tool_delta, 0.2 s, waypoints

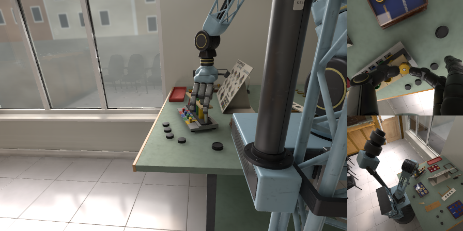R 141 299 879, 0 100 0, -45 0 -89, 21, tips 0 -25 158, 30 105 171, 0 19 160, -30 105 171. Base. Camera 441, -2 38 93, 100 5 0

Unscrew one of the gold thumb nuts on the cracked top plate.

R500500501500500453485t500507497i500492503m500490495r500493503 B500500500
